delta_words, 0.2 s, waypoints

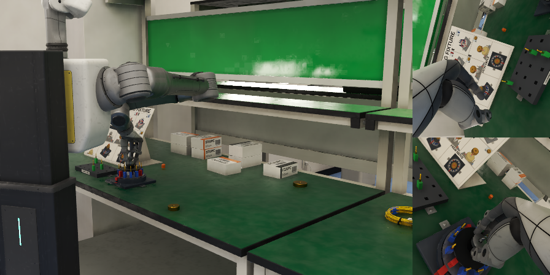R -309 426 1840, -4 100 1, 37 1 93, 22, tips 15 31 134, 26 69 135, 7 70 135, -11 46 60. L -608 335 2042, -13 86 49, -91 9 -40, 10, tips 15 -32 134, 17 -70 135, 7 -47 80, -11 -44 71. Base. Camera 515, 0 18 98, 100 0 0

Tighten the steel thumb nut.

R left 2 down 1 near 1 cw 24 tipright 1 close 15t500508498i499496498m500495498r500500500 L right 0 close 1t500500500i500500500m500500500r500500500 B500500500
